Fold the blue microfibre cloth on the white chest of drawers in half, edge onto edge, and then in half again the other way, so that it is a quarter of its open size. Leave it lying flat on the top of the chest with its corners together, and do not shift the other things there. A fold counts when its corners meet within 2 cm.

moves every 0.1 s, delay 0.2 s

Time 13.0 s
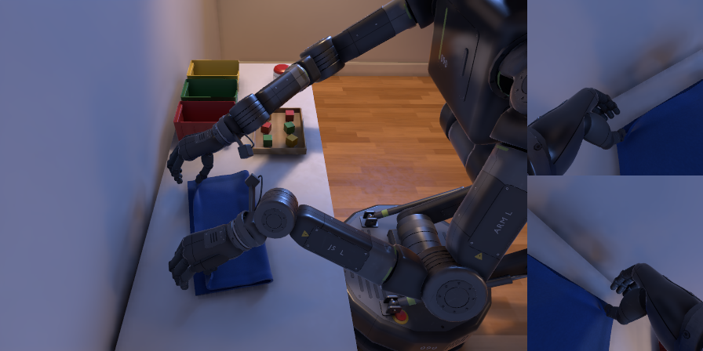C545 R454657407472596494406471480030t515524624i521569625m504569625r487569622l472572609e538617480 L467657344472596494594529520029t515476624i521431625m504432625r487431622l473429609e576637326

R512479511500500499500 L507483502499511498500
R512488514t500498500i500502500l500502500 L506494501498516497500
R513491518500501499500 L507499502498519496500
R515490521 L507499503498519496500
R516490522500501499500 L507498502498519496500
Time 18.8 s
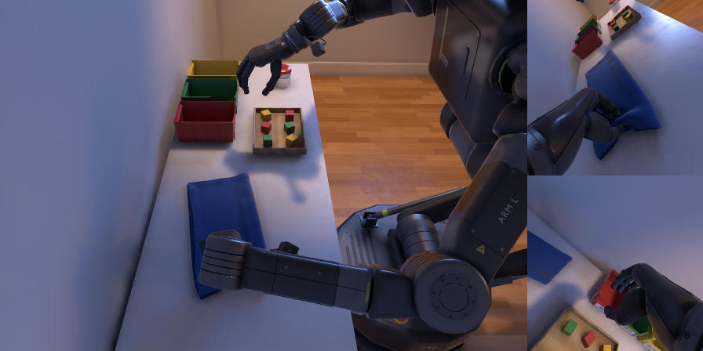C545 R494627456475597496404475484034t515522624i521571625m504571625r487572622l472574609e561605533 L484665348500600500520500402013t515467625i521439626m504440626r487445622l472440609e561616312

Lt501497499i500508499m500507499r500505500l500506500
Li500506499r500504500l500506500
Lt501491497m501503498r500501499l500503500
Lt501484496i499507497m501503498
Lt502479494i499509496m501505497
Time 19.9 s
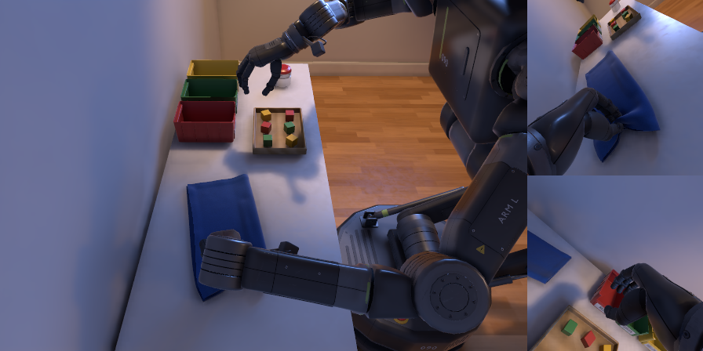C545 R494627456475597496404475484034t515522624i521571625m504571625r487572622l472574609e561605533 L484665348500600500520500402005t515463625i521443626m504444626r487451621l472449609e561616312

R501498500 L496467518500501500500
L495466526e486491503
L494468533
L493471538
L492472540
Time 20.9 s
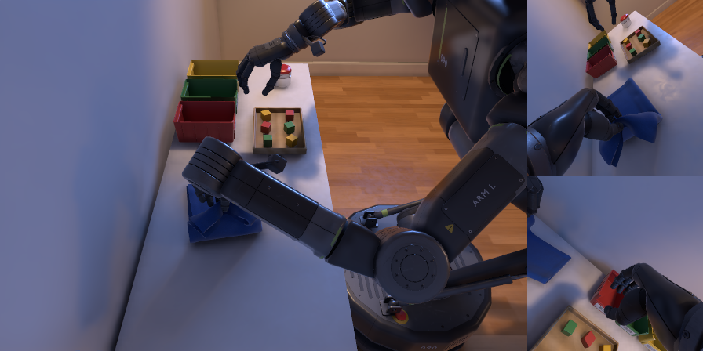C545 R494627456475597496404475484034t515522624i521571625m504571625r487572622l472574609e560606533 L479640375500600500520500402005t515463625i522443626m504444626r487451621l472449609e548611320

hold
hold
hold
hold
hold
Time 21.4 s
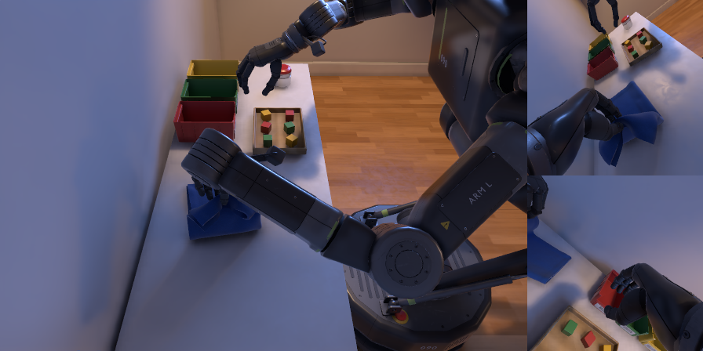C545 R494627456475597496404475484034t515522624i521571625m504571625r487572622l472574609e560606533 L479640376500600500519500402005t515463625i522443626m504444626r487451621l472449609e548611321

hold
L499503507
L497507515500499500500
L495512525
L493515532
L493518536500499501500
L492519535
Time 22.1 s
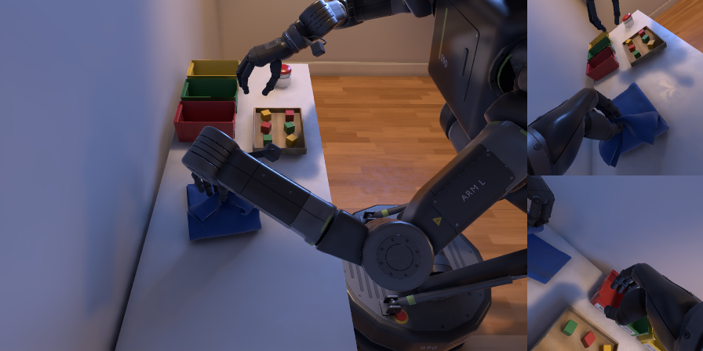C545 R494627456475597496404475484034t515522624i521571625m504571625r487572622l472574609e560606533 L477644385501600500520500402005t515463625i522443626m504443626r487451621l472449609e545613327

L494522530500499500500
L495522525
L496520519
L497517516
L497513512
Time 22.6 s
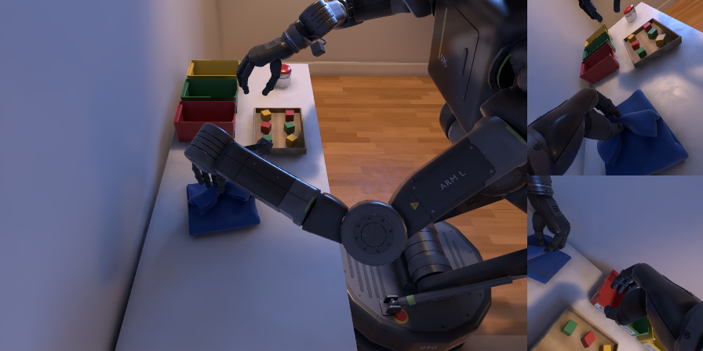C545 R494627456475597496404475484034t515522624i521571625m504571625r487572622l472574609e560606533 L474655399501600500522500402005t515463625i522443626m504443626r487451621l472449609e543616338

L498511510
L499505506
hold
L501499500
hold
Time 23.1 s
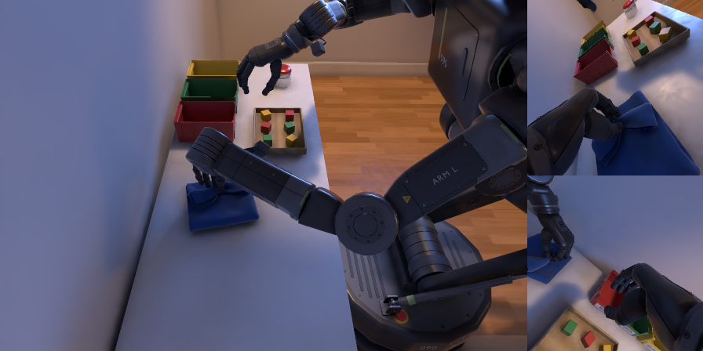C545 R494627456475597496404475484034t515522624i521571625m504571625r487572622l472574609e560606533 L473660404500600500522500402005t515463625i522443626m504443626r487451621l472449609e542617342

hold
hold
hold
L501499499
hold
L500499499
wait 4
L503493493
L504488486
L506481478
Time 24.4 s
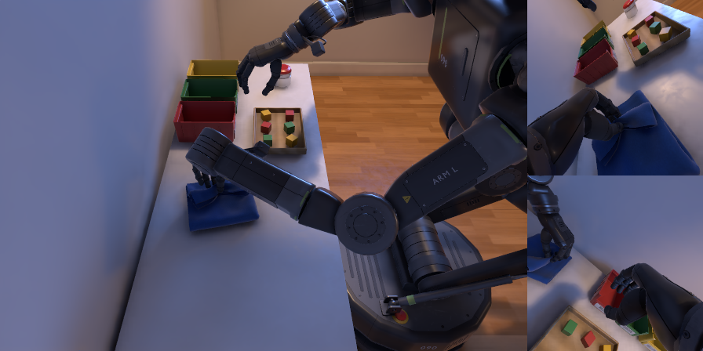C545 R494627456475597496404475484034t515522624i521571625m504571625r487572622l472574609e560606533 L473660404500600500521500402005t515463625i522443626m504443626r487451621l472449609e542617341

L507477474
L508474471
L508475471
L507478476
L505485486
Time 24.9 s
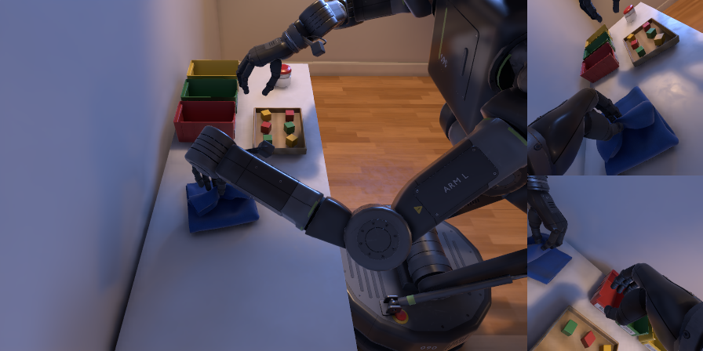C545 R494627456475597496404475484034t515522624i521571625m504571625r487572622l472574609e560606533 L476650392500600500522500402005t515463625i522443626m504443626r487451621l472449609e545615331

L499499504
L495514521
L494523528
L495523525
L496521519
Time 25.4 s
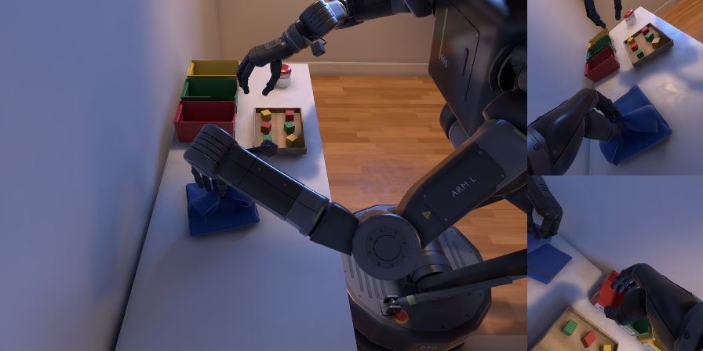C545 R494627456475597496404475484034t515522624i521571625m504571625r487572622l472574609e560606533 L475649392500600500521500402005t515463625i522443626m504443626r487451621l472449609e544615333

L497518516
L498514513
L499510510
L499505506
hold
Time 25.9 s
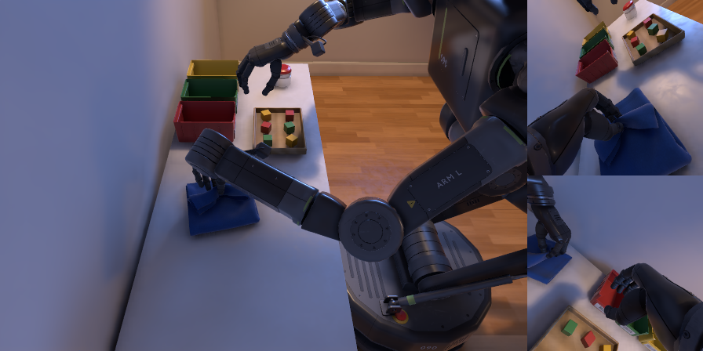C545 R494627456475597496404475484034t515522624i521571625m504571625r487572622l472574609e560606533 L474659401501600500521500402005t515463625i522443626m504443626r487451621l472449609e543618341

hold
hold
Lt502485495i499509497m500505498r500498501l500499500
Lt501494497i499502498m500500498r500492501l499495500
Lt500505499i499495499m500494499r500489500l499488500
Lt500509499i500493499m500492499r500487500l500486500
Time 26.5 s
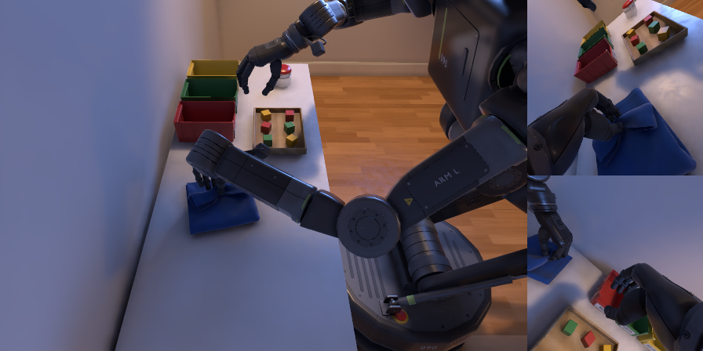C545 R494627456475597496404475484034t515522624i521571625m504571625r487572622l472574609e560606533 L473660402500600500522500402006t515463625i521442626m504443626r487449622l472448609e543618341

Lt501509500i500493500m500493500r500490500l501491500
Lt501508500l501494500
Lt500502500i500499500m500499500
hold
L500498502502500501500t500502501i500497500m500497500r500496500l500495500
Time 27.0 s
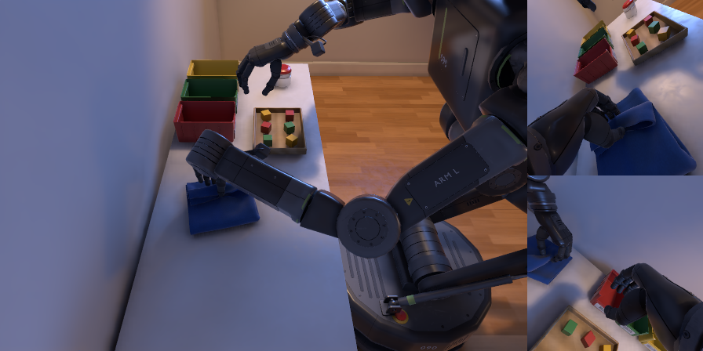C545 R494627456475597496404475484034t515522624i521571625m504571625r487572622l472574609e560606533 L473660402500600500522500402024t515473624i521434626m504434625r487435622l472433609e543618341

L499497508505500502500t500503500
L498497513508500502500
L497497515510500502500t500501500
L497496515510500502500
L497496515510499503500
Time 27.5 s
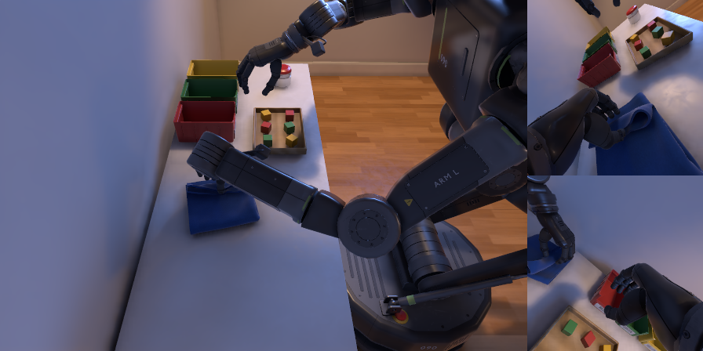C545 R494627456475597496404475484034t515522624i521571625m504571625r487572622l472574609e560606533 L472660407498600509521509403029t515475624i521431626m504431626r487431622l472429609e543619343

L497496515510500503500
L497496515510500503500
L498492512508500502500e500501504
L499485506506500502500e499498498
L502476499
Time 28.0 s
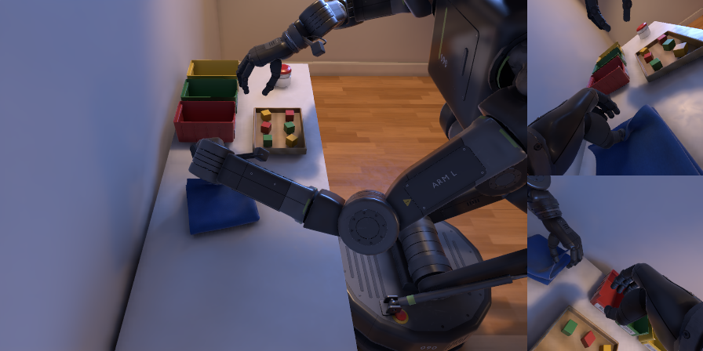C545 R494627456475597496404475484034t515522624i521571625m504571625r487572622l472574609e560606533 L470658415495597526521526406029t515475624i521431626m504431626r487431622l472428609e545622346

L507469494
L514475493495500499500
L523490495488500497500
L528505497483500495500
L530512498482500495500
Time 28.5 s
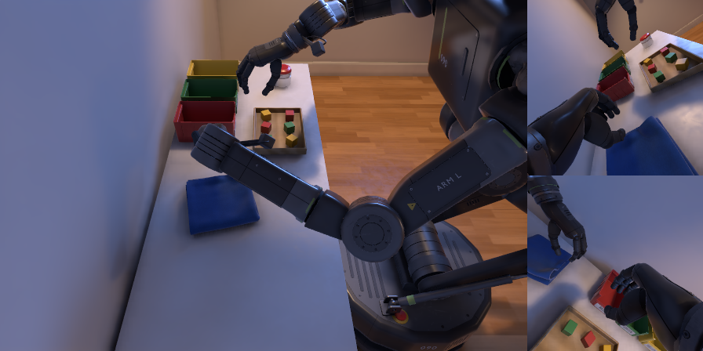C545 R494627456475597496404475484034t515522624i521571625m504571625r487572622l472574609e560606533 L475647413495598521521522405029t515475624i521431626m504431626r487431622l472428609e545620340

L526516499485500496500
L518523499491500497500
L510525498
L504522499
L501516499
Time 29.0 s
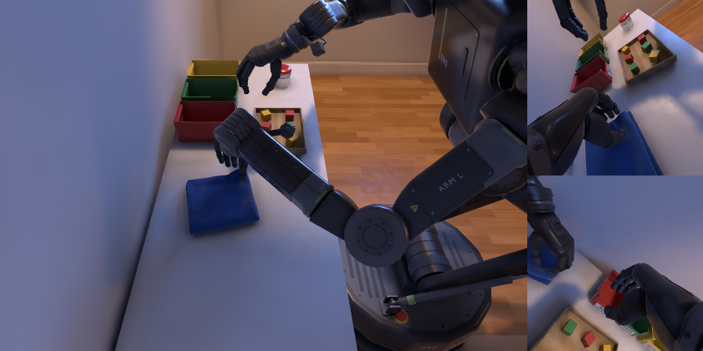C545 R494627456475597496404475484034t515522624i521571625m504571625r487572622l472574609e560606533 L486657411500600500522500402029t515475624i521431626m504431626r487431622l472428609e547621338

L500513500
L501509500
L501505500
hold
hold
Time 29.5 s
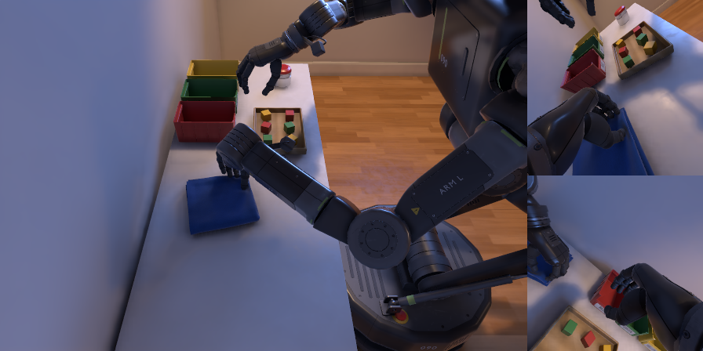C545 R494627456475597496404475484034t515522624i521571625m504571625r487572622l472574609e560606533 L486663411500600500522500402029t515475624i521432625m504431625r487431622l472428609e548623339

L501492499t500502500i500497500m500497500r501497500l500498500
L501483499t500509500i500490500m500491500r501490500l500492500
L502473498t500517499i500483499m500484499r501487500l501488500
L504469496500499500500t500516500i500485500m500486500r500487500l501489500
L506472492500496501500t500509500i500492500m500492500l501494500
L510478488500491501500i500498500l500497500
